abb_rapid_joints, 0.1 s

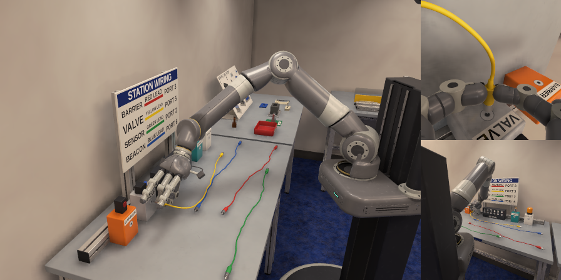R joints 34 46 38 92 11 36 -102, 760 61 59, 38 53 -75, 28 71 64, 5, tips 0 -16 157, 30 99 175, 0 12 159, -30 95 176. Torso joints 695. Base. Camera 694 1021 699, -9 -92 -39, -100 10 1
MoveAbsJ [34.5,46.5,37.6,91.5,11.0,36.2,-101.6], vmax, fine, tool0;
g_MoveTo 5.3;
Set_thumb [0.0,-16.5,156.8];
Set_index [30.3,99.4,174.9];
Set_middle [0.0,12.1,158.8];
Set_ring [-30.3,95.1,175.9];
Set_torso [694.8];
Set_base [0.0,0.0,0.0];

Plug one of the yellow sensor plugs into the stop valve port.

MoveAbsJ [33.9,47.1,37.1,90.0,10.4,37.0,-101.5], vmax, fine, tool0;
g_MoveTo 0.0;
Set_thumb [0.0,-2.9,149.2];
Set_index [30.3,99.2,175.0];
Set_middle [0.0,-10.0,145.2];
Set_ring [-30.3,94.8,176.1];
Set_base [0.2,0.0,0.0];
